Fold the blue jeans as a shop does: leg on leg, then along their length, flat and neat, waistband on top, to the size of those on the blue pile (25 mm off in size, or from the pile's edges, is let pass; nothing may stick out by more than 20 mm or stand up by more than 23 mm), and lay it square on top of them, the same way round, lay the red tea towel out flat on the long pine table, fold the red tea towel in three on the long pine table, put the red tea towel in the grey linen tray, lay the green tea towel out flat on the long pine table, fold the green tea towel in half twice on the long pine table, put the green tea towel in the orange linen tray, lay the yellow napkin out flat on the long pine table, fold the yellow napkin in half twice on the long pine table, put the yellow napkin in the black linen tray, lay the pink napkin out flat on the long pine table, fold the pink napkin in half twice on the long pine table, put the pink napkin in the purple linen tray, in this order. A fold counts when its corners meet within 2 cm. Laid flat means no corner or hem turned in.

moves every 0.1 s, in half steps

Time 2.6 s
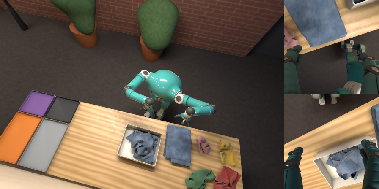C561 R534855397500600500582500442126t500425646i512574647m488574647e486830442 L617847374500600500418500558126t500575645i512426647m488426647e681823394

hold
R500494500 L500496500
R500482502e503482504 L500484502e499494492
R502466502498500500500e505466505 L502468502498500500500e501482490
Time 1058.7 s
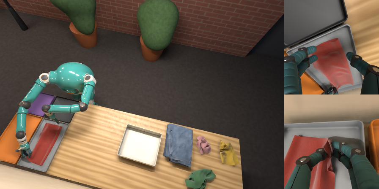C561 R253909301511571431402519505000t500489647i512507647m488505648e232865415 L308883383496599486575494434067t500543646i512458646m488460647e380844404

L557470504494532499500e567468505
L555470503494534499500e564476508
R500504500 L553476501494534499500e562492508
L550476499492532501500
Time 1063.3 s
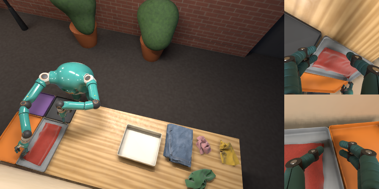C561 R240898309456571445412477542034t500474645i512525647m488525647e240854411 L332874383486597478530483406067t500543646i512458646m488460647e410840409

R518474512498488486500
R524478511498490488500
R525480509497490490500
R523484507497492490500
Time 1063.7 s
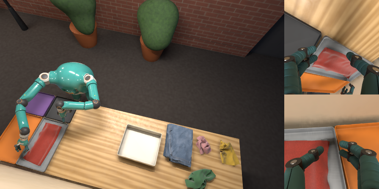C561 R245893311467573440407486535034t500474645i512525647m488525647e233851414 L332874383486597478530483406067t500543646i512458646m488460647e410840409

R517490506499494492500
R510494503499496496500
R506498501
hold
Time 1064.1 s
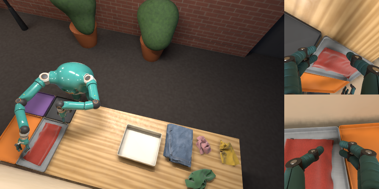C561 R247891312471573438406490532034t500474645i512525647m488525647e231851415 L332874383486597478530483406067t500543646i512458646m488460647e410840409

hold
hold
R503506490500502502500t500504501i500494500m500494500
R505512477501504504500t500504501
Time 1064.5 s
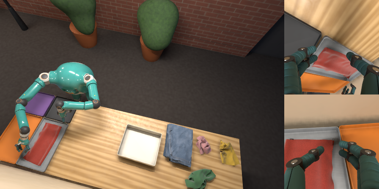C561 R248892310470573439406489533030t500475646i512523647m488522647e232851414 L332874383486597478530483406067t500543646i512458646m488460647e410840409

R510522466499506506500t500505500i500494500 L500500500
R508530458499506508500t500506500i500494500m500494500
R505538459499508508500t500506500i500494500m500494500
R499542464497508508500t500506500i500494500m500494500
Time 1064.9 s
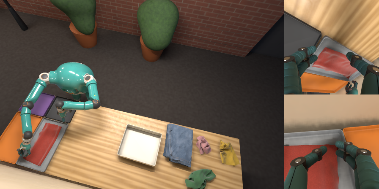C561 R249899302463571440409484538016t500482646i512516647m488516647e247855409 L332874383486597478530483406067t500543646i512458646m488460647e410840409

R494546473497506508500t500506500i500494500m500494500
R489548479t500506500i500495500m500495500
R488540489t500504499i500497499m500497499
R489528495t500510496i500492497m500492497
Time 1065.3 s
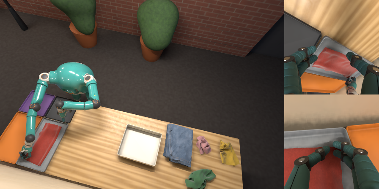C561 R247908299460570441410482539004t500488645i512510647m488510646e261860407 L332874383486597478530483406067t500543646i512458646m488460647e410840409

R492512499t500502500i500499500m500499500
R500504500
hold
hold
R500502500t500499500
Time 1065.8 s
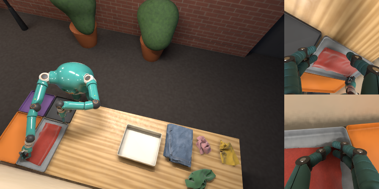C561 R246909298460569440410482539002t500490646i512509647m488509647e261861407 L332874383486597478530483406067t500543646i512458646m488460647e410840409

R500506498
R500510498e546506500
R500508500e536504501
R498510502e510504501
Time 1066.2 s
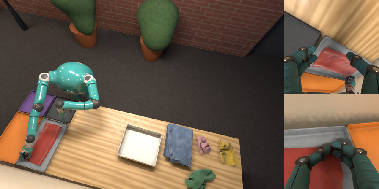C561 R247911298460570440410482539003t500490646i512509647m488509647e267862407 L332874383486597478530483406067t500543646i512458646m488460647e410839409

Re498504500
hold
hold
hold
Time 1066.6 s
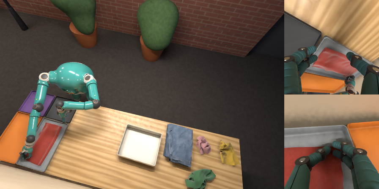C561 R246911298460570440410482539003t500490646i512509647m488509647e267862407 L332874383486597478530483406067t500543646i512458646m488460647e410839409

hold
hold
R502484502e468496500
R505466503e439490500
R506448511501498496500e424482504
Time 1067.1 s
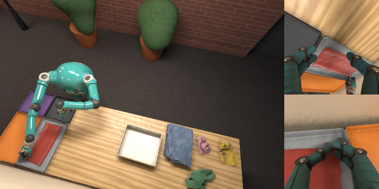C561 R247907299460570440410482539003t500490646i512509647m488509647e261861407 L332874383486597478530484406067t500543646i512458646m488460647e410839409

R513440520505494493500
R518430526505492489500
R527440535506490485500
R534444542506490485500
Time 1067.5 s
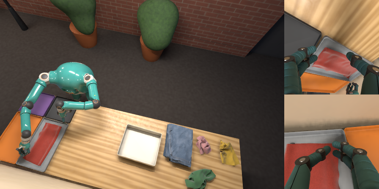C561 R252893305470575441406488533003t500490646i512509647m488509647e245856410 L332874383486597478530483406067t500543646i512458646m488460647e410839409

R540448545506488485500
R547452550506488485500
R552456554506490485500
R547468546506492487500
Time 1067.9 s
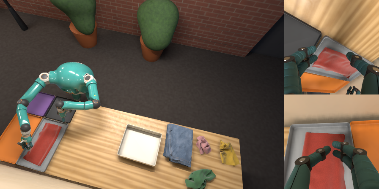C561 R262883317482579442403497525003t500489646i512509647m488509647e235852413 L332874383486597478530483406067t500543646i512458646m488460647e410839409

R535480534505494491500
R521492517
hold
R500500500500500498500
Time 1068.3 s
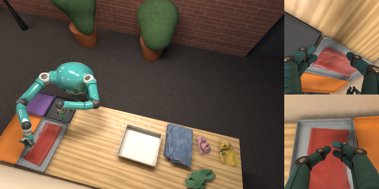C561 R266881320485581443403499523003t500490646i512509647m488509647e233851414 L332874383486597478530483406067t500543646i512458646m488460647e410839409

hold
hold
R502500502t500496500i500504500m500504500 L504500499500504498500t500496500i500504500m500504500
R505500507502498500500t500488500i500512500m500512500 L508500499497510494500t500495500i500505500m500505500
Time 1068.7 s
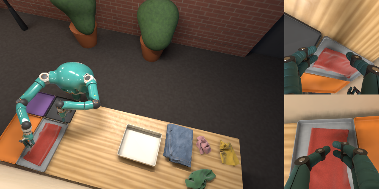C561 R266881320486581443403500523006t500488646i512511647m488511647e233851414 L332874383486597478528483406063t500541646i512460646m488461647e410839409

R508500515t500480500i500520500m500520500 L512500498497516492500t500495500i500505500m500505500
R509500521502498500500t500479500i500521500m500521500 L514500496495520491500t500499500i500501500m500501500
R510498527502496500500 L519502493494526489500t500493499i500505500m500505499
R512496531 L521502491494532487500t500498500i500503500m500502500
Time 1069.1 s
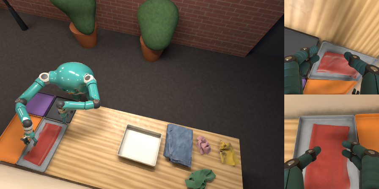C561 R268881325488581443402500521049t500466646i512532647m488532647e230851415 L336874382490597477510478403054t500535645i512464646m488466646e412839410

R514496532502496500500 L523502491494534485500t500494499i500504499m500505499
R514496532 L523502493494532485500t500501500i500501500m500499500
R512498533502496500500i500501500m500501500 L524504495492532485500m500499500
R512500533504496499500 L524504495492532485500i500499501
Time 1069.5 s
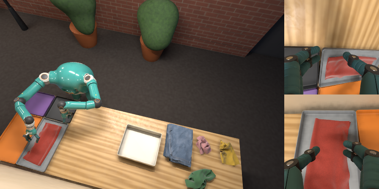C561 R271880333489582444402499518052t500465646i512534647m488534647e227851417 L341875380495596474483473405052t500535645i512466646m488466646e414839411

R512500533504496499500 L521502493494534485500
R514498530502496500500 L521502491494534485500
R512498533502496500500 L519502493494532487500
R514496532502496500500 L520502495494532487500
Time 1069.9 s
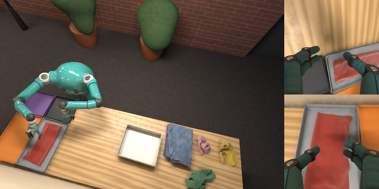C561 R274880340491583445401499515052t500465646i512534647m488534647e224851418 L346875379498595470457472414053t500535645i512465647m488466646e417838412

R514494532502496500500 L520502495492532485500
R515496534504496499500 L522504495492532485500
R515498534 L522502495494532485500
R516498532502496500500 L521500493494534485500
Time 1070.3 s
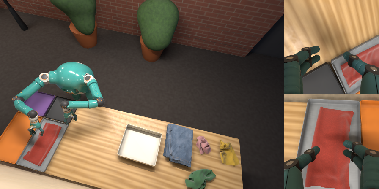C561 R277879347493584446401499513052t500465646i512534647m488534647e223851420 L350875378501594465434474429053t500535645i512465647m488466646e420838414

R514496532502496500500 L523500493494534487500
R513494535504496499500 L524502495494532487500
R513496537 L524502495492532485500
R513498535502496500500 L521504493492532485500
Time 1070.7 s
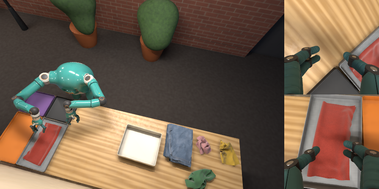C561 R280878355494585447400499510052t500465646i512534647m488534647e221850420 L355876376502592460416479449053t500535645i512465647m488466646e425838416

R512500533502496500500 L521504493494532485500
R510498531502496500500 L522502495494534485500
R511498533502496500500 L524502495494534487500
R513498535504496499500 L523502493494532487500e527494521
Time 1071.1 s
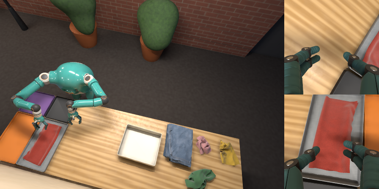C561 R283878362496585448400500507052t500465646i512534647m488534647e220850421 L360876375501590456405487473053t500535645i512465647m488466646e430839420

R512498533504496499500 L523502493492532485500
R512496531 L522502495492532485500
R514498526502498500500 L518504498494528487500
R513496522502496500500 L516502496497524490500
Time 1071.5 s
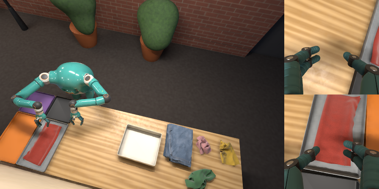C561 R286877368498586449400500504052t500465646i512534647m488534647e219849422 L364877374500587451400497495053t500535645i512465647m488466646e434838424

R508498517 L512500498497518492500
R503498510 L508498499497512496500
R503500506 L504500499500506498500
hold
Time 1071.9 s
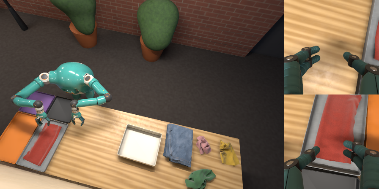C561 R286877370498586449400500503052t500465646i512534647m488534647e220849422 L366877373498587450400500503053t500535645i512465647m488466646e437838426

hold
hold
R500498500 L500498500
R500488500e500492502 L500488498498500500500e498500498
R500472500e503478504 L499472496e498494498
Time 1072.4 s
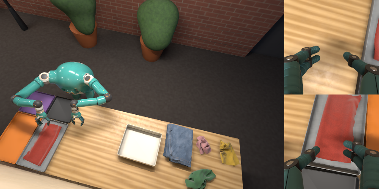C561 R286875370498586449400500504052t500465646i512534647m488534647e220848422 L366875373498586450400500503053t500535645i512465647m488466646e437838426

R500456500498500500500e501460508 L500456498498500500500e496480501
R500446502e503452510 L500446502e494472503
R500436502498500500500e504444512 L500436502498500500500e493462505
R500444502e504446514 L500444500e495460509
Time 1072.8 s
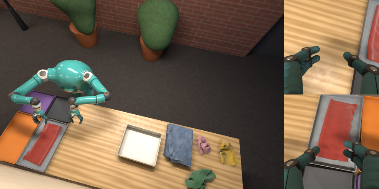C561 R286862371498585448400500504052t500465646i512534647m488534647e221838423 L366862373498586448400500503053t500535645i512465647m488466646e436832426

R500454500e502450516 L500454502e495460511
R500454500e502448518 L500454502498500498500e496456513
R500456502498500500500e503450520 L500456500e494458515
R500460502e503450524 L500458500e494458519
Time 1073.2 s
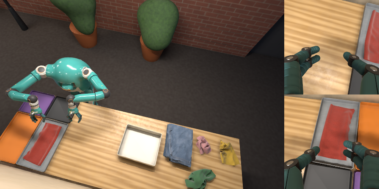C561 R287852371498585447400499504052t500465646i512534647m488534647e221827427 L366852373499585448400500503053t500535645i512465647m488466646e434823429

R500460500e504446528 L500460502e493454523
R500464500e508448529 L500464500e493458525
R500476498502500500500e510456531 L500476498502500502500e489466526
R499494496504500499500e512466531 L500494498504500501500e489476526
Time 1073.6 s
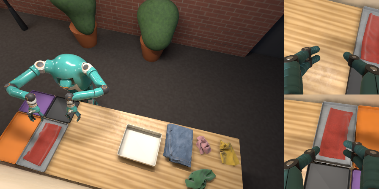C561 R286845371498585448400500504052t500465646i512534647m488534647e223815433 L366845373498586449400500503053t500535645i512465647m488466646e432814434

R499512496506500499500 L499512496504500499500e492496513
R500516498 L499514496
L500510498502500500500
hold
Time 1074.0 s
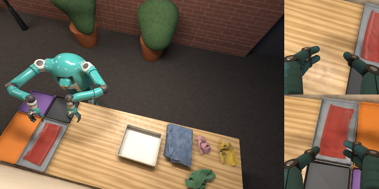C561 R286848370498587450400500504052t500465646i512534647m488534647e224814435 L366848372498587451400500503053t500535645i512465647m488466646e431814435

hold
hold
B500502499
B500505498
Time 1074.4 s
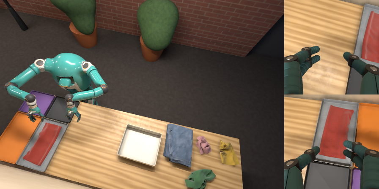C561 R286847370498587450400500504052t500465646i512534647m488534647e225814435 L366847373498587450400500503053t500535645i512465647m488466646e431813435

B500509497
B500513496
B501516495
B501519494
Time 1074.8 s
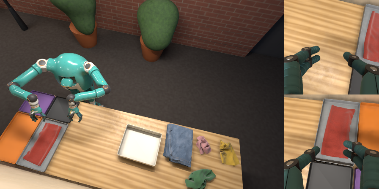C561 R291847371497587450400500505052t500465646i512534647m488534647e229814436 L370847372498587450400500505053t500535645i512465647m488466646e436813434

B501523493
B500526492
B500528491
B501531490
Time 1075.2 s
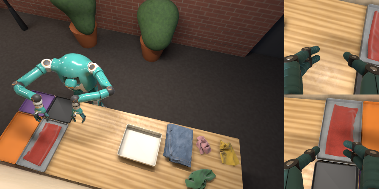C561 R299847371496586450400500508052t500465646i512534647m488534647e238814438 L378847370496587450400500507053t500535645i512465647m488466646e445813431

B502533489
L502500498 B501535488
B501536488
B501537488
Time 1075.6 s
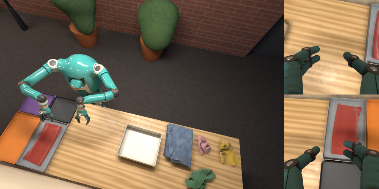C561 R309847371494587450401500511052t500465646i512534647m488534647e251814440 L389847367495587450401500511053t500535645i512465647m488466646e457813426

B501538488
B501539488
B502539487
B502538487
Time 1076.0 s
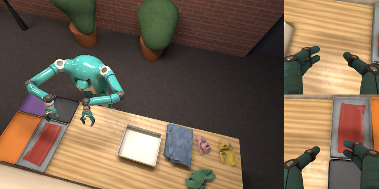C561 R321847370492586450401500515052t500465646i512534647m488534647e265814442 L400847363493587451401500515053t500535645i512465647m488466646e471813419

B501537488
B501536488
B501535488
B501534489
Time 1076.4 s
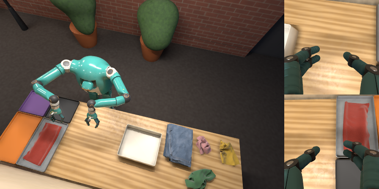C561 R331847370490586451402500519052t500465646i512534647m488534647e278814443 L410847360491587451402500518053t500535645i512465647m488466646e483813413

B501532490
B501530491
B501527491
B501524492
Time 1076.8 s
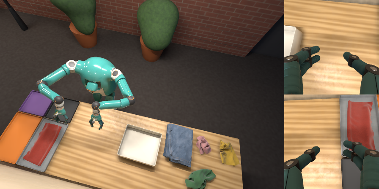C561 R340847368489586451402500521052t500465646i512534647m488534647e289814443 L419847357489587451402500521053t500535645i512465647m488466646e493813408

B500521493
B500518494
B500514495
B500511497
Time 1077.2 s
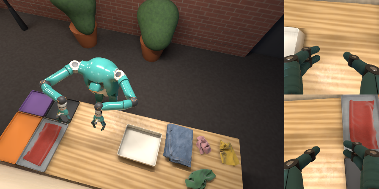C561 R345847368488586451403500523052t500465646i512534647m488534647e296814444 L424847355489587451403500523053t500535645i512465647m488466646e499813404

B500507498
hold
B500501500
B500501500
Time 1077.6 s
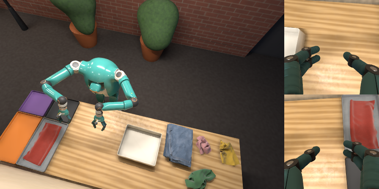C561 R346847368488586451403500523052t500465646i512534647m488534647e298814444 L424847354489587451403500523053t500535645i512465647m488466646e501813403

B500503500
B500504500
B500506500
B501507500
